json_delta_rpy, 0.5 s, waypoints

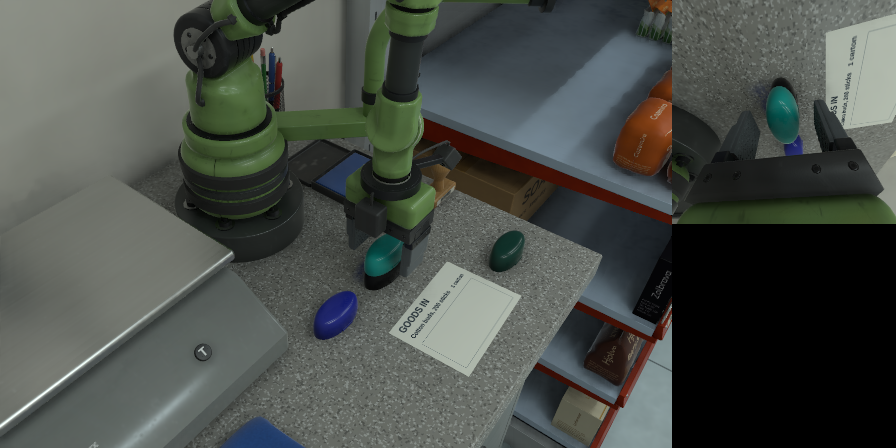R 128 183 47, 0 0 -100, 70 71 0, 68. Camera 675 56 578, -74 9 -66, 11 99 0

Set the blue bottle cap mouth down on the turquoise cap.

{"arm": {"position": {"x": 45.3, "y": -45.0, "z": 31.8}}}
